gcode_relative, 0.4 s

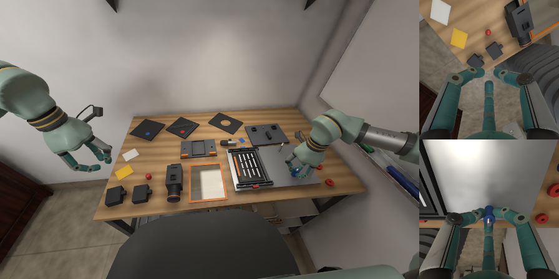R 403 -388 840, 0 0 -100, -50 -87 0, 16, tips 0 -15 146, 14 8 147, -14 7 147. L 403 284 997, 0 -18 -98, 0 -98 18, 20, tips 0 18 147, 16 -9 147, -15 -9 147. Base. Head -6 46. Camera 105 -8 1365, 69 -7 -72, -10 -100 0

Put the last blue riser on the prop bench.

T1 G91 G1 X0.2 Y0.3 Z9.8 A0.0 B0.0 C0.0 S1.1
T1 M100 (middle) -0.1 1.8 0.0
T2 G91 G1 X0.0 Y0.0 Z0.0 A0.0 B0.0 C0.0 S19.6
